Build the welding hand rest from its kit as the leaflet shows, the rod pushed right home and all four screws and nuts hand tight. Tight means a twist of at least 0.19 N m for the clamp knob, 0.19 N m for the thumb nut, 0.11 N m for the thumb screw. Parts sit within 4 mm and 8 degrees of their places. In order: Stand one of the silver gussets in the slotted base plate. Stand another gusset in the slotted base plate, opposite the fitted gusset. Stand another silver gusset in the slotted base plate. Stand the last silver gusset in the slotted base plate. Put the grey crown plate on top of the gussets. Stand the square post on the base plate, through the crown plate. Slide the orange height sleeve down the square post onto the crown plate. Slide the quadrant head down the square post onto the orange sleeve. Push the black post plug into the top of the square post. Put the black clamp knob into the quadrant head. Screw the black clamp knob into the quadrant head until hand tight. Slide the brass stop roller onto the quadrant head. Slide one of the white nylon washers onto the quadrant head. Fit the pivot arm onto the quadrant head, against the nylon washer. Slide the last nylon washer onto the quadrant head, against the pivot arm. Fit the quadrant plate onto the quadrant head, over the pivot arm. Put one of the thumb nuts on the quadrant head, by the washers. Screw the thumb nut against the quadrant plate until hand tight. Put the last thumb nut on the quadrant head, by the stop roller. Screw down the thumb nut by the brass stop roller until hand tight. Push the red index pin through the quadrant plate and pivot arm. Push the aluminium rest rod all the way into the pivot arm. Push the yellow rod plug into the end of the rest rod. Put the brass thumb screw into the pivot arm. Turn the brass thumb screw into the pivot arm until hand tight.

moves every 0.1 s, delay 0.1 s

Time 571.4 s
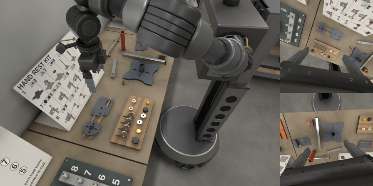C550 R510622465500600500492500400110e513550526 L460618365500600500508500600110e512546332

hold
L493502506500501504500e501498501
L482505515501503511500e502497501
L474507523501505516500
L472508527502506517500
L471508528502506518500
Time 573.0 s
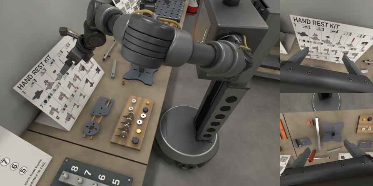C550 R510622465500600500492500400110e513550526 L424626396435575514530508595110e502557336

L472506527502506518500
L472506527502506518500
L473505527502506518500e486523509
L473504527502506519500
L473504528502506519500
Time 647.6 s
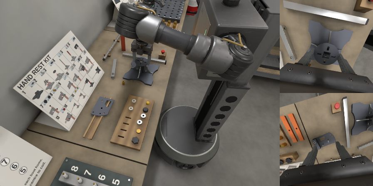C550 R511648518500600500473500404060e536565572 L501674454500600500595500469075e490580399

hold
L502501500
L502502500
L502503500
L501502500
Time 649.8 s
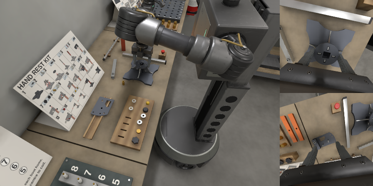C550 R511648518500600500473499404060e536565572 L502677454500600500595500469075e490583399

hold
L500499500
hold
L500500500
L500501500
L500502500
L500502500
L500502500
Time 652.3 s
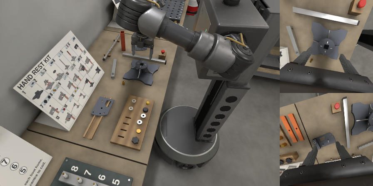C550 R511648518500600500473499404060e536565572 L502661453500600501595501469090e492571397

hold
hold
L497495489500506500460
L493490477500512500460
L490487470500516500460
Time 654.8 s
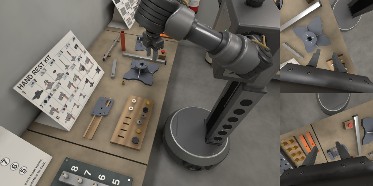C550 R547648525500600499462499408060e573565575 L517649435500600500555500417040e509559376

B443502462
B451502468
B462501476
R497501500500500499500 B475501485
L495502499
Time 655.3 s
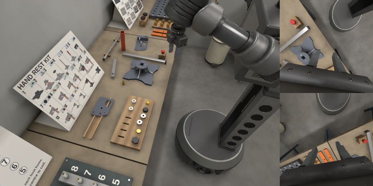C550 R584648527499600500451499413060e619565574 L544648441499600500545500411040e530559384

hold
R496501500
hold
hold
hold
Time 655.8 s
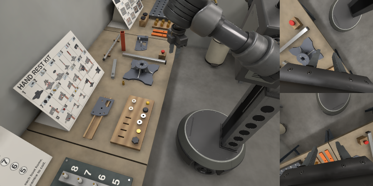C550 R584648527500600500451500413060e622565573 L543649441500600500544500410040e532559384

hold
hold
R492501497500507500480e494494495 L495500501503497503500
R487502494500515500500e488488489 L492498502505494506500
R484502492500519500500e485485486 L490497502507493508500
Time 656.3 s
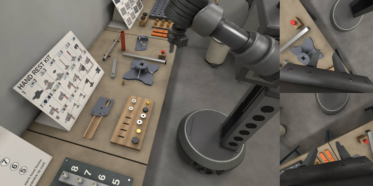C550 R583649527500600500446500416060e622564572 L543649442497600502546503411040e532559384

R482503491500520500500e484486485 L489497501507493508500
R482503492500520500500 L489498502507493507500
R482503493500520500500 L489498502507492507500
R483503492500519500500 L489497502507492508500
R483503491500519501500 L489497502507492508500
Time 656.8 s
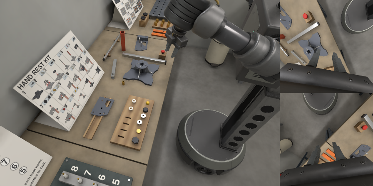C550 R574650523500600500421500439040e614560566 L537647443484598512556519419040e531558380

R483504490500519501500 L489497502507493508500
R484504491500519500500 L490498501507493508500
R484504492500519500500 L489497501507492508500
R483503493500520500500e486500489 L489497501507492508500
R483503492500520500500 L489497502507492508500
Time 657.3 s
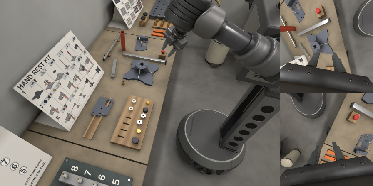C550 R567652518500600500406500467040e606561562 L532646443469593520562536430040e531558379

R483503492500520500500 L489497502507493508500
R483503492500519500500 L489497501507493508500e505491505
R482503492500519501500 L489497501507493508500e509485508
R482503492500519501500 L489496501507492508500
R483503493500519500500 L490495501506492507500
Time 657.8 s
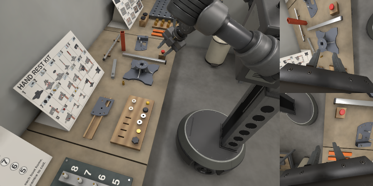C550 R558653514500600500400500500040e599562556 L527645444454585526564552443040e533555380

R482503493500520500500 L490496501506492507500
R482502492500519500500 L489497501507493508500e508492514
R482503492500519500500 L489497501507493508500e511488517
R483503492501519500500 L489496500507493508500
R482505491501520501500 L489496500507492508500
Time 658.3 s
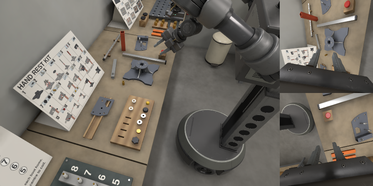C550 R549655511501600500405501532040e592564551 L521643445440575529563566458040e536551386

R481508489500520501500 L489496500507492508500e508497521
R480510487500521500500 L489496500507492508500e513492526
R481509487500521500500 L489496500506492508500e518489529
R481508487500520500500 L490496500506493508500
R481508488500520501500 L491496500506493507500e518494531
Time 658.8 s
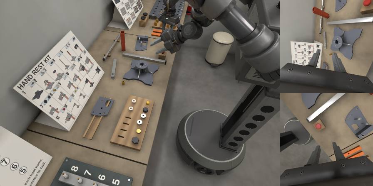C550 R540659505501600500422500563040e584568544 L516641445428563528558578474040e541549397

R481509488500520501500 L495498500505495505500
R481510488500520501500 L497499500
R482510489500520500500 L500500500
R481509489500521500500
R480509488500521500500
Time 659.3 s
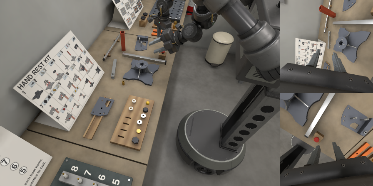C550 R531663500501600500448500585040e577574536 L514640445422557527554582482040e546547406

R480509488500520501500e488505478
R482509488500520501500
R482508489501520501500e490504477
R482509488500520500500
R481508488500521500500
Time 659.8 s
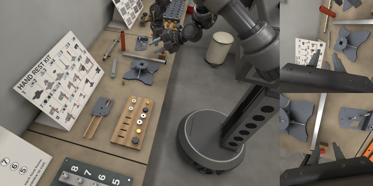C550 R522668494500600500480500598040e571578526 L514640445422557527554582482040e546547406

R481509488500521500500
R480509487500520500500
R480510488500520501500
R481509489501519501496
R485514491501514501500
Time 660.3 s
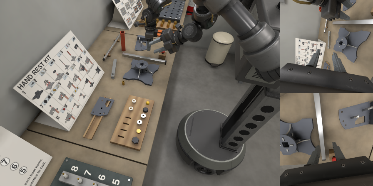C550 R512672488500600500515500599040e566585514 L514640445423557527554582482040e546547405

R490519492500508500500
R493523494500504500500
R493522495500503500500
R495514496500502501500
hold
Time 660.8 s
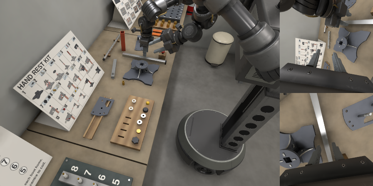C550 R507682484501600500527500596036e563593504 L514640445423557527554582482040e546547405

hold
R500500500500500500500
R500500500
hold
R501502500
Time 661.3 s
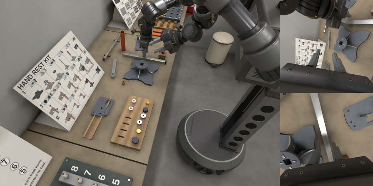C550 R507682484500600500527500596036e563595503 L514640445423557527554582482040e546547405

R501506501
R501510501
R501512500
R501512499
R501512500
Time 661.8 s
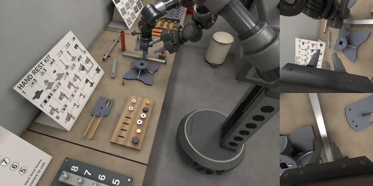C550 R507686484500600500527500596036e563597503 L514640445423557527554582482040e546547405

R501512501
R502513501
R501510500
hold
hold
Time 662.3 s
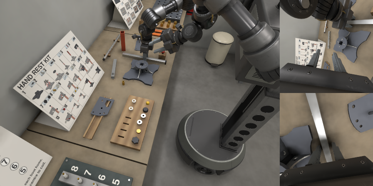C550 R508692484500600500527500596036e563601503 L514640445423557527554582482040e546547405

hold
R501500500500500500464
hold
R500500500
hold
hold
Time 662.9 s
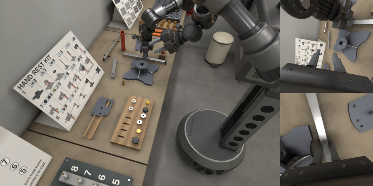C550 R508692484500600500527500596020e563601503 L514640445423557527554582482040e546547405

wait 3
R500495500
R500490500
R500485500
R501485500
R501484500
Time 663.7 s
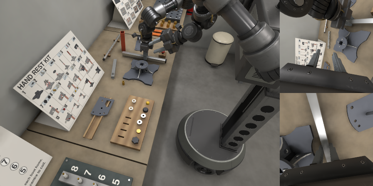C550 R508688484500600500527500596020e563599504 L514640445423557527554582482040e546547405

R500483500
R499474499
R499466499
R500460499
R500462500e503472501
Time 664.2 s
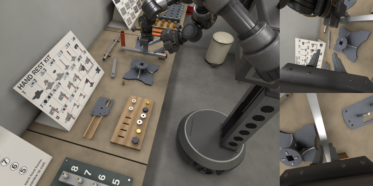C550 R508677484500600500527500596020e563592505 L514640445423557527554582482040e546547405

R499471499498497503500
R497481498496494507500
R497488497495493509500
R497487496495493510500
R497486495494493510500
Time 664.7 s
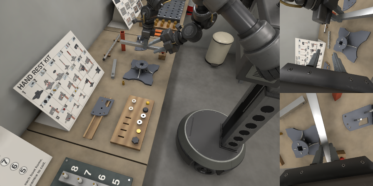C550 R507666483491600495520507598020e566583512 L514641445423557527554582482040e546547407

R497486495494492510500
R497486495495492510500
R498486496495492510500
R498486496495493510500
R498487495494493510500
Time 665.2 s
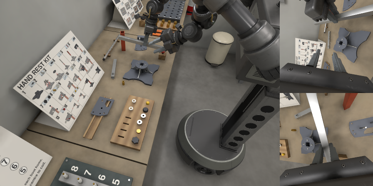C550 R505660481476596484505517598020e570580525 L514640445423557527554582482040e546547407

R497486494494492510500e511497520
R497487495494492510500
R497486495495492510500
R498485496495493510500
R498486496495492509500
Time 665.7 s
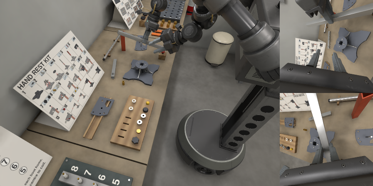C550 R503654478463589472488525596020e575579536 L514640445423557527554582482040e546547406

R498486496494492509500
R498486495494492510500
R499486495495493510500
R499488494495493510500
R499490493494492510500
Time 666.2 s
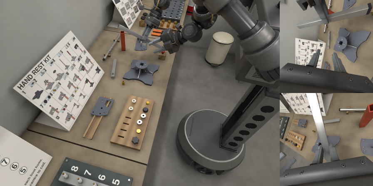C550 R502648476454579459472530591020e580581544 L514640445423557527554582482040e546547406

R499492492494492510500
R499492492494492511500
R500492493494493511500
R501493492494492510500
R500492492495492510500
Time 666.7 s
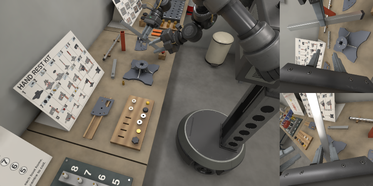C550 R502644473448566446455532583020e584587551 L514640445423557527554582482040e546547406

R500492492495492510500
R499491492494492511500
R500492492494492510500
R500492492494492511500
R500492493494492510500
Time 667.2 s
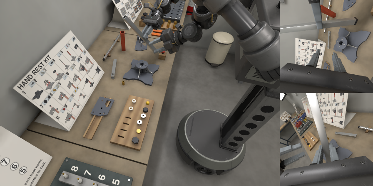C550 R501641469446551433438530573020e586594555 L514640445423557527554582482040e546547406

R500492492494492510500
R500492492494492510500
R501492491495492511500
R501492492495493511500
R501492492494492510500
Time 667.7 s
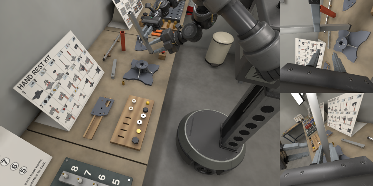C550 R501637465448535422424524561020e588601557 L514640445423557527554582482040e546547406

R501492493494492510500
R501492493494492510500
R502492492494492510500
R502492492494492510500
R502491492494492511500
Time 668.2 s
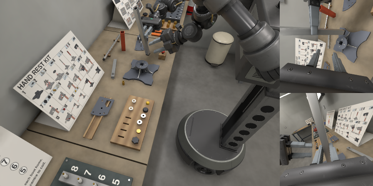C550 R502634461455519413414516548020e587608556 L514640445423557527554582482040e546547406

R502492493495493511500
R502492493495493510500
R501492493494492510500
R501493492494492510500
R500498492
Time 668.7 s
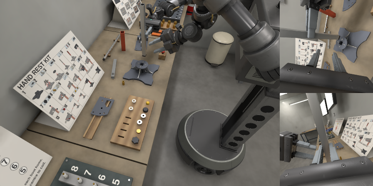C550 R502630458465504406406503535020e585614553 L514640445423557527554582482040e546547406

R499503491
R499505491
R499507492
R498507492
R498507492
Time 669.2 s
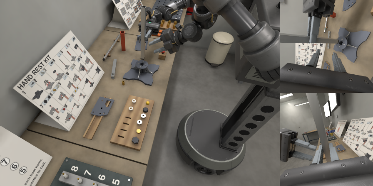C550 R502633454467501406406501533020e583618549 L514640445423557527554582482040e546547406

R498504495
hold
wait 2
R501499499
hold
R501502500
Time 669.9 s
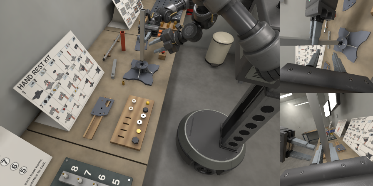C550 R501634452467501406406501533020e582619547 L514640445423557527554582482040e546547406

R501504500
R500506500
R500506499499499501500
hold
R501502499500500500500
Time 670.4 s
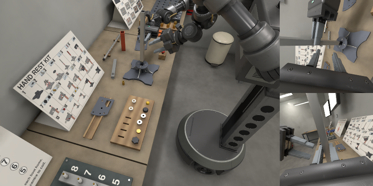C550 R501637452468500405405501532020e582621547 L514640445423557527554582482040e546547406

hold
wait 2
R500499500
hold
R500501501
R500502501
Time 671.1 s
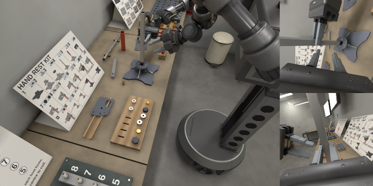C550 R501637452468501405405501532020e582621547 L514640445423557527554582482040e546547406

R500504501499500501500
R500503501
R500504501
R500502501
hold
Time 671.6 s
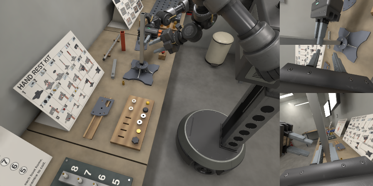C550 R501640453468500405405500532020e582623546 L514640445423557527554582482040e546547406

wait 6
R501499499
R502500499
hold
R501501499
R501501499
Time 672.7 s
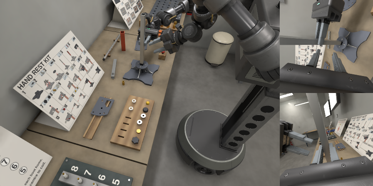C550 R501640453468500405405500532020e582623546 L514640445423557527554582482040e546547406

R501502499
R500502500
R500502500
R500502499
R501502499
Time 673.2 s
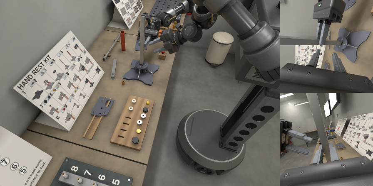C550 R501641452468500405405500532020e582624546 L514640445423557527554582482040e546547406

R500502499
R500502500
hold
R501500500
hold
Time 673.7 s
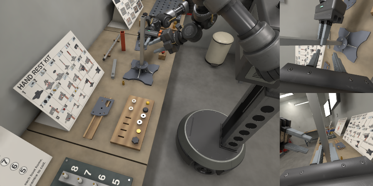C550 R501643452468500405405500532020e582625545 L514640445423557527554582482040e546547406

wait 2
R500502500
R500506500
R500510500
R501510501
R501510500
R501510500
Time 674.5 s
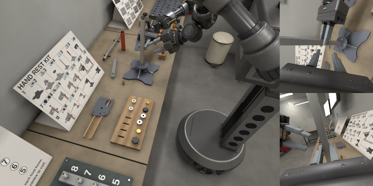C550 R501646452468499405405500532020e582627545 L514640445423557527554582482040e546547406

R500509500
R500509500
R501509500
R501509500
R501507500
